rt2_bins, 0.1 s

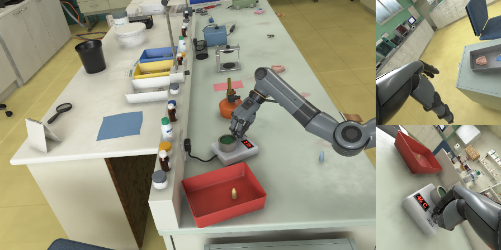R 367 -771 58, 12 -21 -97, 98 -10 14, 5, tips 16 36 122, 24 56 124, 6 60 124, -13 42 57. L 607 -13 259, 0 0 -100, -100 0 0, 96, tips 17 13 122, 29 -106 123, 6 -107 125, -18 -107 121. Camera 1103 -117 792, -50 -66 -56, -73 67 -14

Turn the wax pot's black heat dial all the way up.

0 128 129 128 132 127 114 255 129 130 127 128 127 128 128 127 128 128 129 127 128 128 128 128 128 128 0 128 128 128 128 128 128 128 128 128 128 128 128
